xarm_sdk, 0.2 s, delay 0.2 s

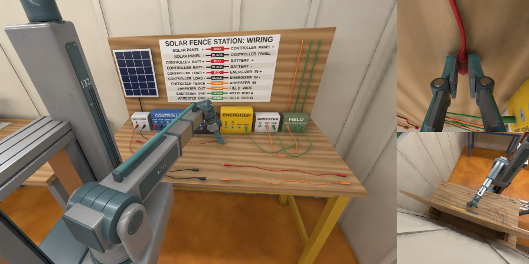R 320 653 20, 38 1 -93, -2 100 0, 11. Base. Camera 335 -264 673, -13 83 -54, 99 12 -5
arm.set_servo_cartesian([320.5, 653.5, 20.0, 180.0, 22.1, -179.0])
arm.set_gripper_position(102)
base.move(0.0, 0.0, 0.0)

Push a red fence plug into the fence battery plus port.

arm.set_servo_cartesian([314.1, 653.9, 50.0, 180.0, 22.1, -174.0])
arm.set_gripper_position(0)
